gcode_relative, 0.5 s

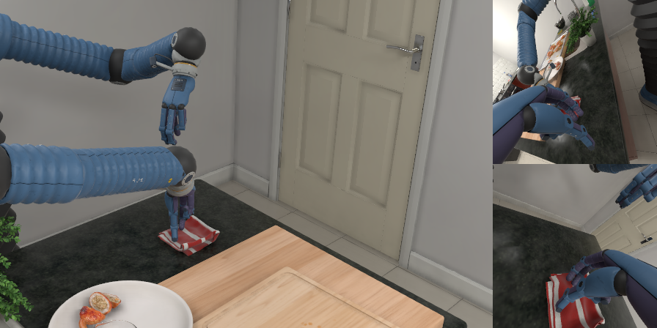R 657 -137 934, -1 -4 -100, 4 100 -4, 37, tips 15 15 144, 24 67 142, 7 68 142, -9 31 70. L 630 78 1086, 1 3 -100, 18 98 3, 42, tips 14 -13 144, 24 -70 143, 6 -70 142, -9 -32 71. Camera 818 -1485 1777, 0 90 -44, 100 2 3

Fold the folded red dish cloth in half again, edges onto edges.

T1 G91 G1 X-0.4 Y0.5 Z-3.4 A0.0 B0.0 C0.0 S30.0
T1 M100 (thumb) 0.1 4.4 -0.2
T1 M100 (index) -0.1 -5.5 -0.5
T1 M100 (middle) 0.0 -5.3 -0.2
T2 G91 G1 X-0.2 Y0.3 Z0.1 A0.0 B0.0 C0.0 S42.4
